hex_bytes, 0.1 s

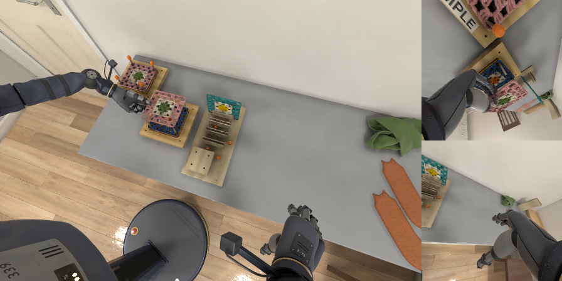R 135 486 -36, 0 100 0, 67 0 74, 96, tips 15 -12 123, 21 106 124, 4 106 125, -13 107 122, -28 104 102. L -283 666 417, 95 0 -31, 0 -100 -1, 1, tips 15 -37 124, 23 -54 125, 5 -53 125, -10 -43 56, -22 -42 51. Base. Camera 794, -5 93 35, 100 5 0

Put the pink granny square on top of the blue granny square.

8008008008008008000008008008008008008008008008008008008008008008007FC7D7801800800800FFF800800800800800800800800800800800800800800800800800800
